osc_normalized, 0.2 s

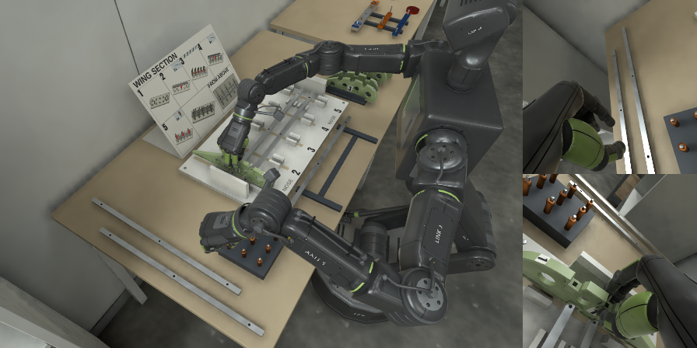R 559 161 82, 4 3 -100, 23 97 3, 7, tips 16 36 124, 24 58 125, 6 58 125, -10 43 56, -22 42 50. L 483 476 186, 1 1 -100, -100 -1 -1, 12, tips 15 -28 125, 15 -65 125, 7 -44 74, -10 -40 66, -21 -39 60. Base. Camera 307 796 884, 16 -60 -78, -96 -27 0

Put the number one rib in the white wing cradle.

[0.005, -0.004, -0.090, 0.000, 0.000, 0.000, 1.00, 0.000, 0.000, 0.000, 0.000, 0.000, 0.000, 0.000, 0.000, 0.000, 0.000, 0.000, 0.000, 0.000, 0.000, 0.000, 0.000, 0.000, 0.000, 0.000, 0.000, 0.000, 0.77, 0.000, 0.000, 0.000, 0.000, 0.000, 0.000, 0.000, 0.000, 0.000, 0.000, 0.000, 0.000, 0.000, 0.000, 0.000, 0.000, 0.000, 0.000]
